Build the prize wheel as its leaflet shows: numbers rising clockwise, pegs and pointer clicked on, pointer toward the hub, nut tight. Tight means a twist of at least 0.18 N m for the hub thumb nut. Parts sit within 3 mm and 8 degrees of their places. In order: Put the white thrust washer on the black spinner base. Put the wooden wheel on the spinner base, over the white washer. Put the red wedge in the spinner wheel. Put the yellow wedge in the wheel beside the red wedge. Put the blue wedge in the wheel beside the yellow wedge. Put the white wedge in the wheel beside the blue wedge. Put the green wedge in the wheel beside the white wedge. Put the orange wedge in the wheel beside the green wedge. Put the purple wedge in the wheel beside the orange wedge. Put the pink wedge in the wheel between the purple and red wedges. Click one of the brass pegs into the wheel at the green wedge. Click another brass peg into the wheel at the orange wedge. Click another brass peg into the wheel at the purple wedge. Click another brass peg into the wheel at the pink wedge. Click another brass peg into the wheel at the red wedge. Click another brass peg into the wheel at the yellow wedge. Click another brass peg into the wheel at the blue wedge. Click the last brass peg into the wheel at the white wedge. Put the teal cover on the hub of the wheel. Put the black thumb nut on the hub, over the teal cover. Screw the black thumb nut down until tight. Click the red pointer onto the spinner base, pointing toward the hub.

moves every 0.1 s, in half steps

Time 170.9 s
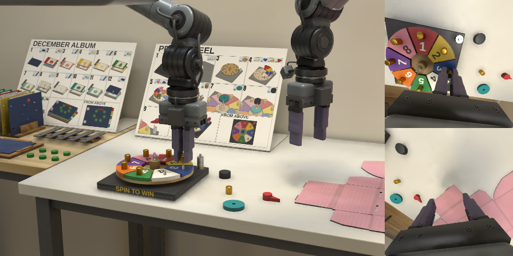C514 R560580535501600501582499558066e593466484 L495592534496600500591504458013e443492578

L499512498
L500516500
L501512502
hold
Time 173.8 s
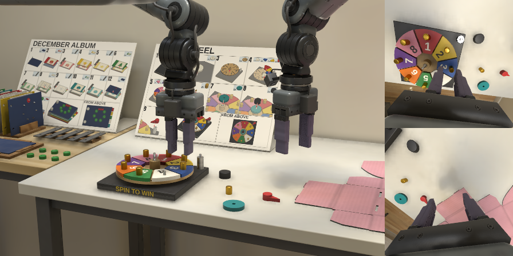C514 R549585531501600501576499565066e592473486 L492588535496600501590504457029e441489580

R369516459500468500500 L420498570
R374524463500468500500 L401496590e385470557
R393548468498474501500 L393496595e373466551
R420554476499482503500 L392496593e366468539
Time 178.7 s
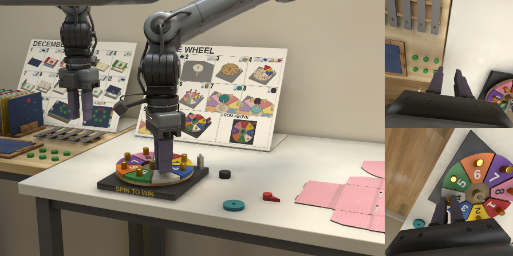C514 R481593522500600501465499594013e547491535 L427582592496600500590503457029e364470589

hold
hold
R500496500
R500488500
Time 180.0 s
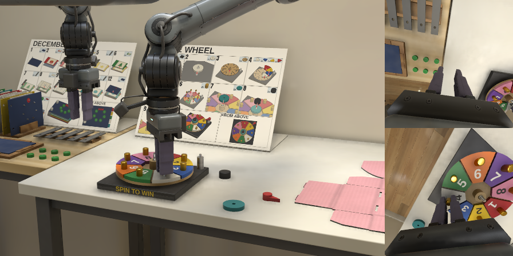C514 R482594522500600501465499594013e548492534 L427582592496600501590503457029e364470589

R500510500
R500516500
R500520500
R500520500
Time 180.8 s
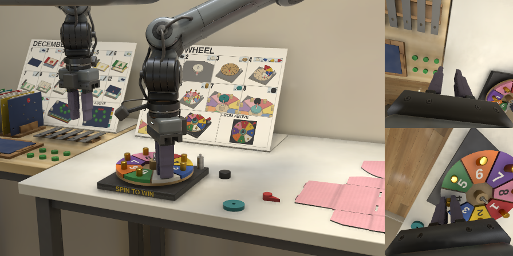C514 R482596522500600501465499594013e548493534 L427582592496600500590503457029e364470589

R499490498
hold
hold
hold
R500502500500498500500
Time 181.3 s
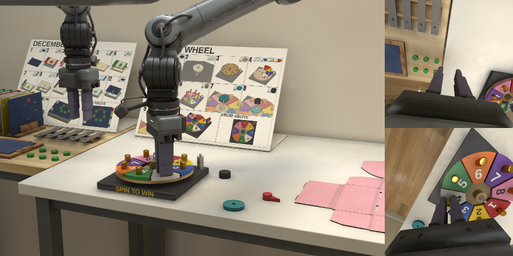C514 R482595522500600501465499594013e548492534 L427582592496600500590503457029e364470589

R501502502500496500516
R501502502
hold
hold
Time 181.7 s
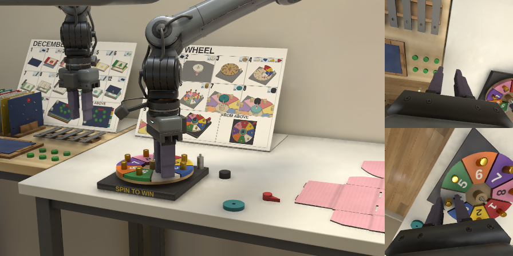C514 R482595522500600501463499593029e548492534 L427582592496600500590503457029e364470589

hold
hold
R500494500
R500468500
R503446498500500500529
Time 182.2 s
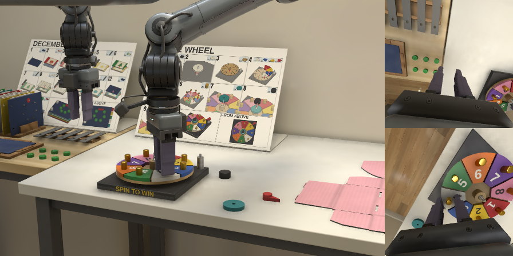C514 R482592522500600501463499593029e548490535 L427582592496600500590503457029e364470589

R522462486500508500500
R550490470500518500500
R585502448498536501500
R611508433498550501500
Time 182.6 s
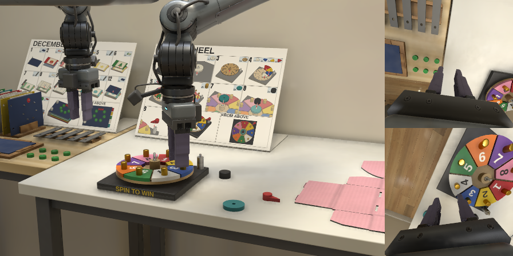C514 R492587516499600501478499598048e560487528 L427582592496600500590503457029e363470589

R616530425500552500500
R604552428500548500500
R574548447500534500500
R544532473500516500500e535516419
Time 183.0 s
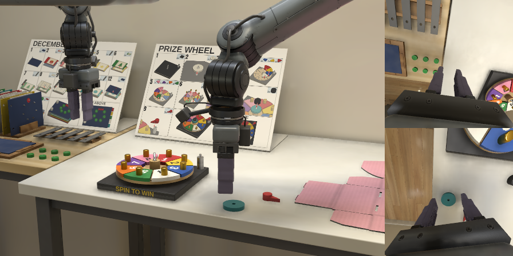C514 R515596502500600501513499599058e583489501 L427582592497600500590503457029e363470589

R518516492500506500500e514514455
Re504504486
hold
hold
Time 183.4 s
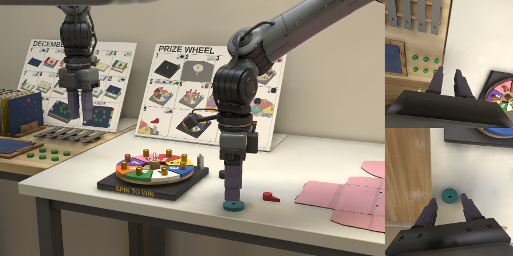C514 R517598501500600501515499599058e585491495 L427582592496600500590503457029e364470589

R501524502e498526480
R501546502e497546463
R502538499e498536467
R501516502e500518479
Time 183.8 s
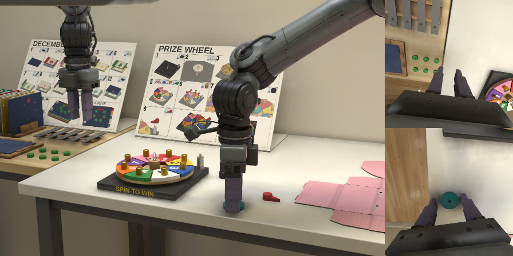C514 R517605501500600500515500599058e585497490 L427582592496600500590503457029e364470589

Re499508489
hold
R500500500
R500500500500500500460
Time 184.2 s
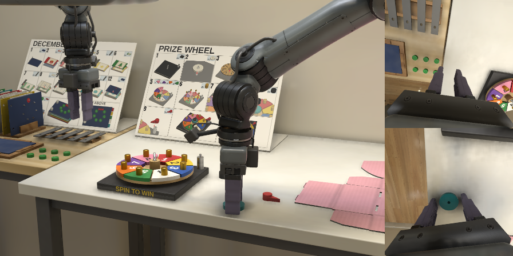C514 R517605501500600501515499599058e585498488 L427582592496600500590503457029e364470589

R500500500500500500460
R500500500500500500460
hold
R500500500
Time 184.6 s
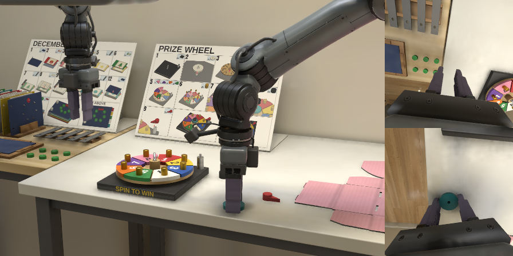C514 R517605501500600501515499599043e585498488 L427582592496600500590503457029e364470589

R500500500500500500460
R500500500500500500490
R500500500500500500490
R500500500500500500490
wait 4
R488470511
R471440526
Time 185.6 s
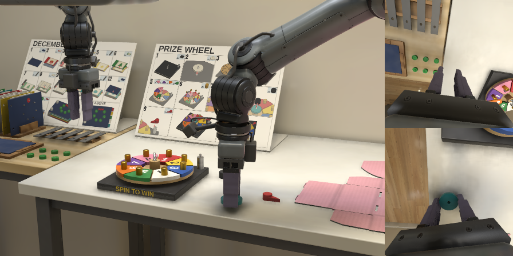C514 R515600502500600501515499599043e584497490 L427582592496600500590503457029e364470589

R448428550
R424428573
R407448587e409480648
R397472590e389470645
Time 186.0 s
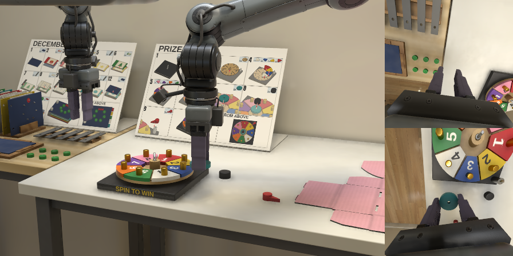C514 R498588519500600501515499599043e572494514 L427582592496600501590504457029e364470589

R397488590e383464623
R399496586e391478588
R419498573e416494554
R440498552
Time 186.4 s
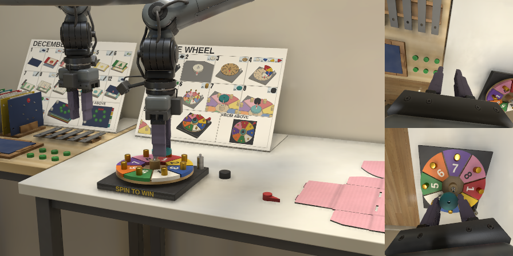C514 R478587536500600500515500599043e548490535 L427582592496600501590504457029e364470589

R468500529
R488500511
R497500502
hold
hold
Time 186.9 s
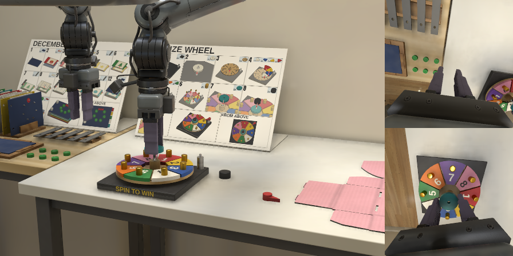C514 R475586539500600501515499599043e544490537 L427582592496600500590503457029e364470589

hold
R502502503500500500509
hold
R502502503
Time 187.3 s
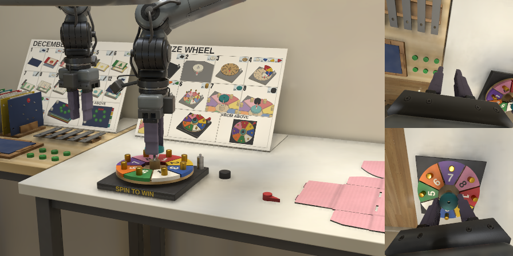C514 R475587539500600501515499599043e544490537 L427582592496600500590503457029e364470589

R501504502
R500510500
R500514500
R498518501
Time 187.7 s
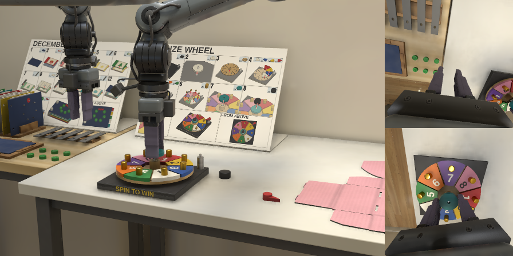C514 R475589539500600500515500599044e544491537 L427582592496600500590503457029e364470589

R498518501
R498512501
R498508501
hold
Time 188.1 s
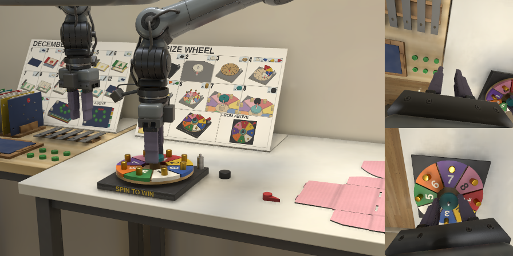C514 R475592539500600501515499599044e543493536 L427582592496600500590503457029e364470589

hold
hold
R499500503500500500515
R499500503500500500512
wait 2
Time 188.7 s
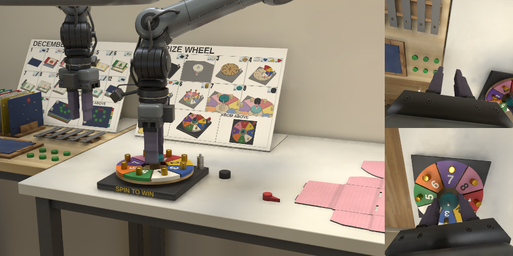C514 R475592540500600500515500599053e543493536 L427582592496600500590503457029e364470589

hold
hold
R502484499
R501454502
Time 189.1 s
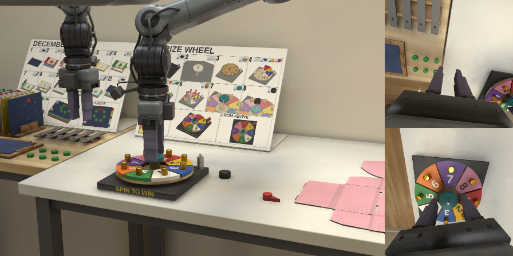C514 R475589540500600501515499599055e543492537 L427582592496600500590503457029e364470589

R509450504500500500487e508456509
R524474505500502500500e519466501
R551494508500504500500
R584502510500506500500
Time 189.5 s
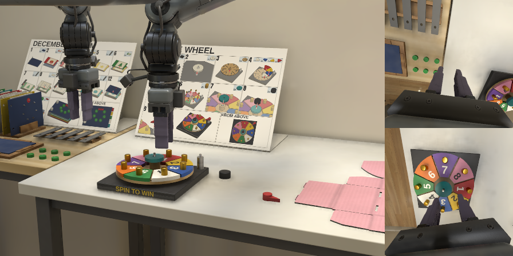C514 R483584541500600501517499599042e549485536 L427582592496600500590503457029e364470589

R613508517500506500500
R631522521500508500500
R621540519500508500500
R594558516500506500500
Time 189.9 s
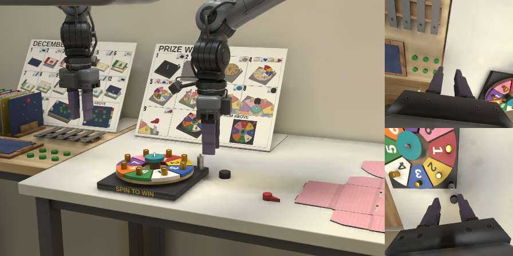C514 R509590546500600501523499597042e568483523 L427582592497600500590503457029e363470589

R559556511
R528542505
R511524503
hold
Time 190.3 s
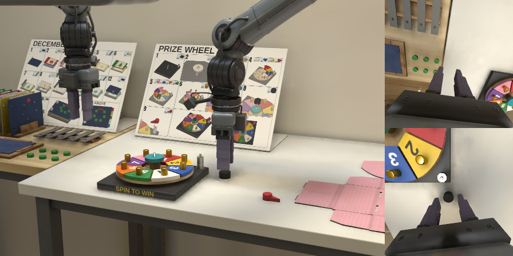C514 R515599547500600501523499597042e571487519 L427582592496600500590503457029e364470589

hold
hold
hold
R500522500
R499542498
